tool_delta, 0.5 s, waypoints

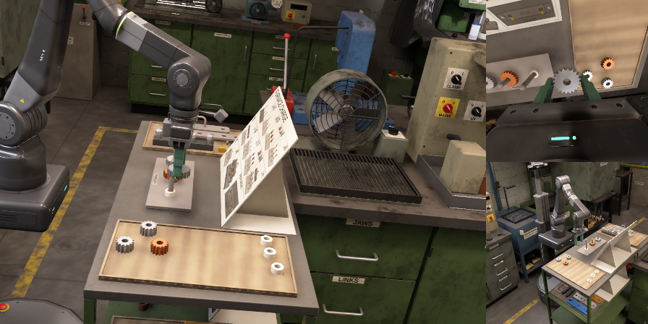R -78 577 1216, 0 100 -1, -2 -1 -100, 54. Base. Camera 737, 5 41 91, 99 -13 0

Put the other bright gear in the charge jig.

R475394487500501493491 B500500500
